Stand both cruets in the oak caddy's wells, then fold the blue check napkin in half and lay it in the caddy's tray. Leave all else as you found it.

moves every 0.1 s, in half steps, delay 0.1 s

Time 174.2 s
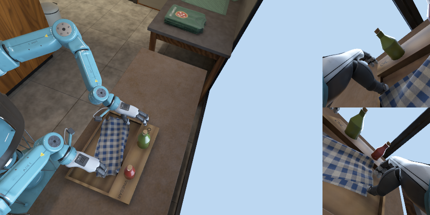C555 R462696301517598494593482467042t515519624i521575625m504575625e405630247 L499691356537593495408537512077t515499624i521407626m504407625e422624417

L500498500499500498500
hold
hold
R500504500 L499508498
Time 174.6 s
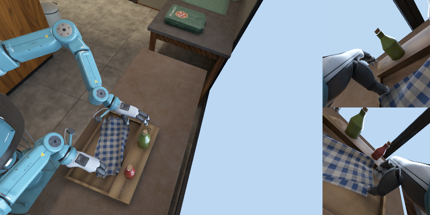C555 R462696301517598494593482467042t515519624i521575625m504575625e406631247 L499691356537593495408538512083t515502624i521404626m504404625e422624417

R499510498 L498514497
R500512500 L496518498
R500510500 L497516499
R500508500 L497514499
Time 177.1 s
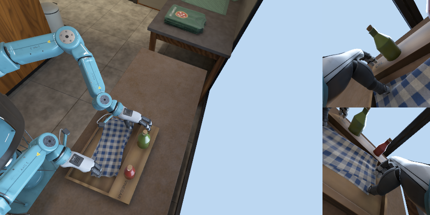C555 R456699302517598494592482466042t516519625i521575625m504575625e406632246 L503696352537593495408537512083t516502625i521404626m504404625e425628412

R483506503 L509504492
R485506502 L509504492t500499500
R486506503 L508504493
L505504497
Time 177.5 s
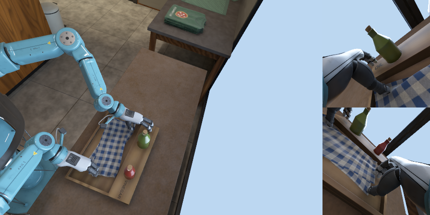C555 R453699302517598494592482466043t516518624i521575625m504575625e406632246 L504696351537593495408537512083t516502624i521404626m504404625e426628410

hold
R497506499 Lt500499500
Rt499496500
Lt499499500
R500500500t498496500
R500496500
R503488498
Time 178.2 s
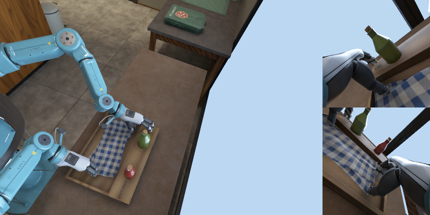C555 R452699302517598494593482466044t515517624i521575625m504575625e406632246 L505696351537593495408537512083t516503624i521404626m504404625e426628410

R505482497t500502500
R512484493t501504500
R519488489e495488496 Lt499499500
R523494484
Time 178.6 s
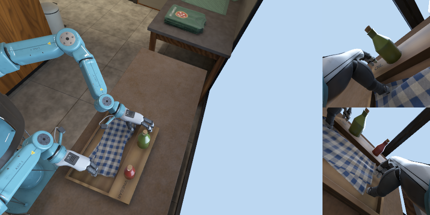C555 R453696302517598494593482467044t514516624i521575625m504575625e405630245 L505696351537593495408537512083t515502624i521404626m504404625e426628410

R527498482
R527506482 L502502499
R524508486
R516512491
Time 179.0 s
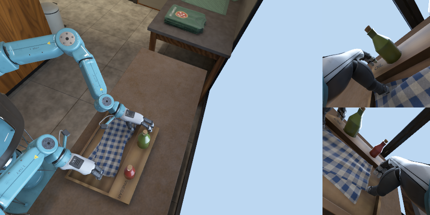C555 R459696298517598494593482466042t515518624i521575625m504575625e404630244 L505696351537593495408537512082t515502624i521404626m504404625e426628409

R509514495
R503514498
R500512500
R500510500 Lt500500501
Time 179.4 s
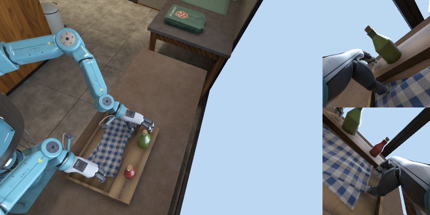C555 R461698297517598494593482467042t515518624i521575625m504575625e404632243 L505696351537593495408537512082t515502624i521404626m504404625e426628409

R500506500
R498504501
R497504502 Lt500501500
R492504502
